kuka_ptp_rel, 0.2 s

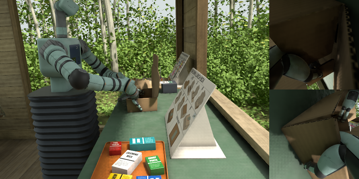R joints 49 53 -65 97 87 -40 -47, 484 -134 17, 44 0 -90, -6 100 -3, 3, tips 12 25 103, 17 40 103, 4 41 105. L joints 26 40 -51 112 8 -52 -3, 488 121 45, 82 26 -51, -28 96 5, 0, tips 11 -32 105, 18 -42 104, 2 -44 106. Torso joints 311. Base. Camera 556 -1359 434, -8 97 -24, 100 7 -6

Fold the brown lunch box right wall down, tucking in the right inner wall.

R: PTP_REL {A1 1.66, A2 0.34, A3 -1.36, A4 1.49, A5 -2.60, A6 -1.13, A7 4.65}
R: GRIP(0.0)
L: PTP_REL {A1 1.46, A2 0.96, A3 -0.15, A4 1.74, A5 5.60, A6 -3.13, A7 -0.19}
L: SET_thumb({thumb_x -1.5, thumb_y 10.5, thumb_z 4.0})
L: SET_index({index_x 0.8, index_y -6.5, index_z 2.4})
L: SET_middle({middle_x -0.7, middle_y -5.6, middle_z 1.6})
